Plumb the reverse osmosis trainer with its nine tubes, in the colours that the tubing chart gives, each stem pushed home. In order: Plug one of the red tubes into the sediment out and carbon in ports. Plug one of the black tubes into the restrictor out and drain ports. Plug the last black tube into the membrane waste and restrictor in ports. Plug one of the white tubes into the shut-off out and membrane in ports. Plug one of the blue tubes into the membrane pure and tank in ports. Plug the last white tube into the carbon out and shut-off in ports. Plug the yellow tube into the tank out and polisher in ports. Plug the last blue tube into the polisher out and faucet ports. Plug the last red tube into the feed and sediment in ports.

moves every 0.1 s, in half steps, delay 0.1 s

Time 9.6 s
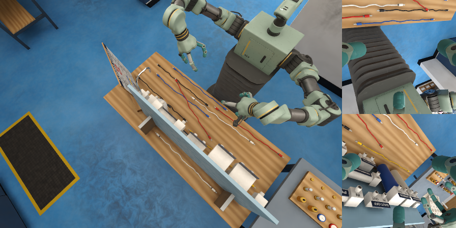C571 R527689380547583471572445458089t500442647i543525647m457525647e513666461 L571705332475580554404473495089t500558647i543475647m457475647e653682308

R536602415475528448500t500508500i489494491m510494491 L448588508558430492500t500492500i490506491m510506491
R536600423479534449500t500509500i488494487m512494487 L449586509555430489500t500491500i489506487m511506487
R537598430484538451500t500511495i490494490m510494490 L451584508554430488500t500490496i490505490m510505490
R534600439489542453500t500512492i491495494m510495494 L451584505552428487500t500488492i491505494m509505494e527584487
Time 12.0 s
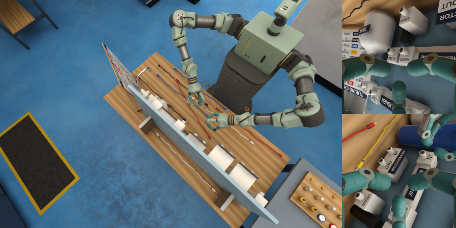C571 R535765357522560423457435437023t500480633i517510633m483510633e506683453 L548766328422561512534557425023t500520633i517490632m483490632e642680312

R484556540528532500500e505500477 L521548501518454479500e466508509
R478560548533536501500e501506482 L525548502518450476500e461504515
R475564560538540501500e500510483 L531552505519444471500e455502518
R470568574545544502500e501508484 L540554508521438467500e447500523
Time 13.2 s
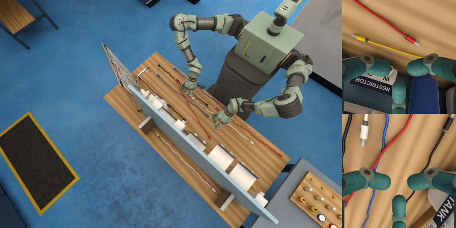C571 R519793398482597487417478449024t500480633i517510633m483510633e507685449 L572791330475593473594530516023t500520633i517490632m483490633e622681322

R478510626559534502500e494520503 L594522518502436458500e486544492
R484504599547526501500e494520503 L574514513501452467500e493538490
R492500562530516501500e497514500 L547506509501470479500e496526493
Le499516496
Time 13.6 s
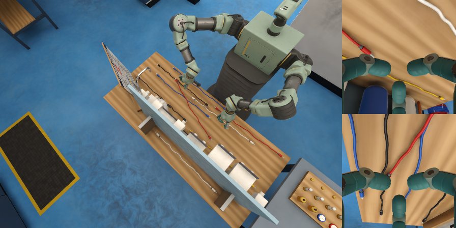C571 R515795418482596519409491459024t500480633i517510633m483510633e505687451 L586795333505596471588510546023t500520633i517490632m483490633e620686321

hold
hold
hold
hold
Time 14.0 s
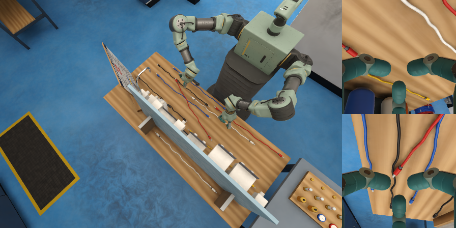C571 R515795420482595524408493461024t500480633i517510633m483510633e505688450 L587795333509595472586507550023t500520633i517490632m483490633e620686321

hold
L504498501
R503496500
L506496500
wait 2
R504496501 L504498501
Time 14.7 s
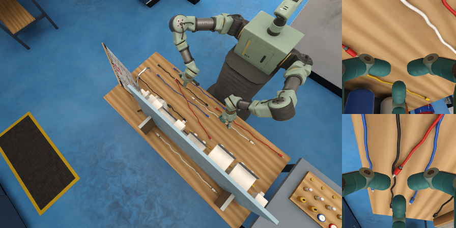C571 R515795420482595524408493461024t500480633i517510633m483510633e506687450 L588795333509595472586507550023t500520633i517490632m483490633e620686321

hold
hold
R487512516e488530527 L477512486e500536489
R471526530e477558558 L451526467e504572479
R453542546e470584588 L424542449e504610473
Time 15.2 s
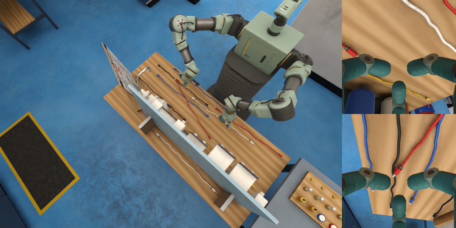C571 R514796422482595524408493461024t500480633i517510633m483510633e504690453 L585796331509595472586507550023t500520633i517490632m483490633e621690320

R443550556e475592601 L411550439e497620480
R437554562e482594605 L407554435e479612499
R439554563e490592602 L406554433e465596513
R443548559e497580589 L413550440e461584526
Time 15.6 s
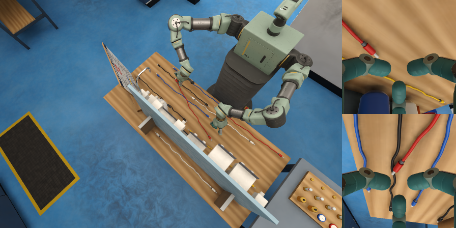C571 R504805430483596524408493461024t500480633i517510633m483510633e501705470 L570805322510596472586506550023t500520633i517490632m483490633e619707318

R453542552 L424542449
R468526536e503542545 L449528464
Re503528523
hold
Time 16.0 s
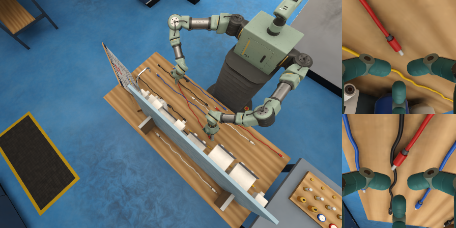C571 R498811437482595524408493461024t500480633i517510633m483510633e501713479 L560811315510596472586506550023t500520633i517490632m483490633e614716322

hold
hold
hold
R501520499501500499500e500524492 L500524500
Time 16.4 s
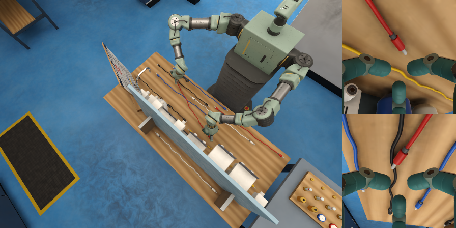C571 R498811437482595524408493461024t500480633i517510633m483510633e501713480 L560811315509596472586507550023t500520633i517490632m483490633e614716322

R500540497e501542487 L500550500
R500558497 L500572500
R500560497500498497500 L500574500
R501550499 L501564501
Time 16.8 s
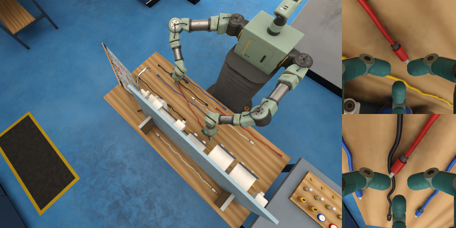C571 R497818437483595525408494461024t500480633i517510633m483510633e502720478 L559820315509596472586507550023t500520633i517490632m483490633e612723324

R501538499 L504548501
R491522494 L504528501499500501500
R481512490
R477512489
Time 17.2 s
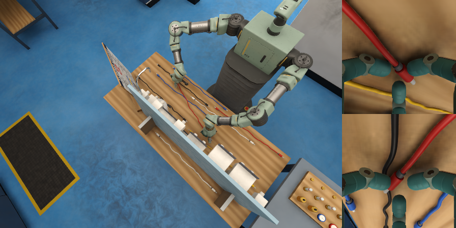C571 R496824436484596524409495460024t500480633i517510633m483510633e502723476 L559826315509595471586507550023t500520633i516490632m483490633e612728326

R483516492
R491514494
Li502499502
hold
